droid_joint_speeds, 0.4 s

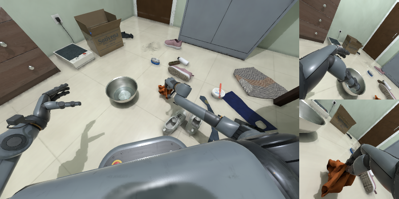R joints 6 44 -33 97 -2 -29 45, 611 -257 139, 36 -1 -93, 91 21 35, 0, tips 15 38 124, 24 50 125, 6 50 126, -13 47 121. L joints -40 46 21 130 -92 19 -144, 448 275 389, 55 -76 -35, -83 -55 -9, 96, tips 17 13 122, 29 -106 123, 6 -107 125, -18 -107 121. Torso joints 6. Camera 119 -14 748, 54 -11 -83, -20 -98 0

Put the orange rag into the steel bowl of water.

[-0.08, -0.46, 0.11, -0.65, -0.38, 0.47, -0.05, 1.00, 0.000, 0.000, 0.000, 0.000, 0.000, 0.000, 0.000, 0.000, 0.000, 0.000, 0.000, 0.000, 0.00, 0.00, 0.00, 0.00, 0.00, 0.00, 0.00, 0.00, 0.000, 0.000, 0.000, 0.000, 0.000, 0.000, 0.000, 0.000, 0.000, 0.000, 0.000, 0.000, 0.000]
